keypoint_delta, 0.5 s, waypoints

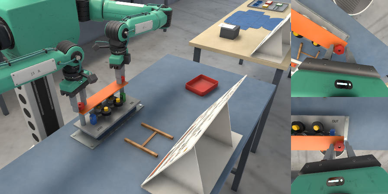R -246 570 762, 0 100 -1, -41 0 -91, 39. L -110 570 955, 1 100 -1, 23 0 97, 39. Base. Camera 713, 0 57 82, 100 1 0

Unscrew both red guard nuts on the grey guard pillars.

R500500500535500449466500551 L500500500544500456456501544 B500500500
